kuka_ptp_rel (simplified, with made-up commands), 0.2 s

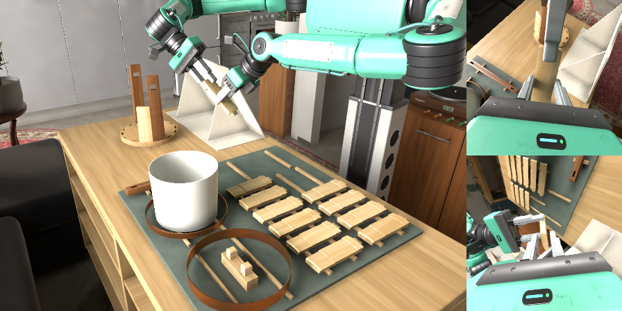R joints 80 56 -87 101 -52 69 19, 533 -179 243, -25 68 -69, 18 -67 -72, 24. L joints 81 21 -94 108 -114 44 -161, 519 -132 207, 18 -66 -73, -97 -26 0, 41. Torso joints 775. Base. Camera 1166 651 541, -59 -67 -45, -75 66 0

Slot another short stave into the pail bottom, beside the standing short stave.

R: GRIP(0.4)
L: GRIP(31.0)
